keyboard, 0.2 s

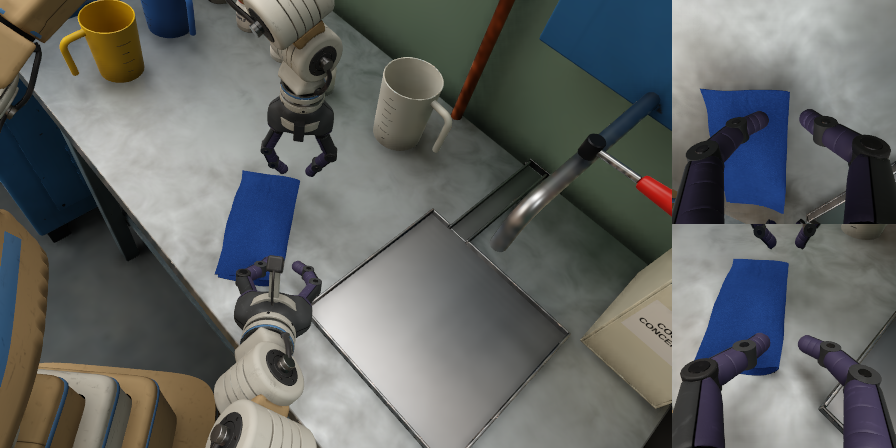R -1 642 332, 6 54 84, 100 0 -8, 24, tips 0 -20 146, 0 20 147. L 12 640 509, 0 100 0, 100 0 -5, 27, tips 0 22 146, 0 -21 147. Camera 1490, 10 84 53, 99 -12 0

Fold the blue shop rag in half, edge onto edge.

R> a2 r10 s9 L> a3 r14 s5 q10 z49 thumb 0 23 0 index 0 -23 0
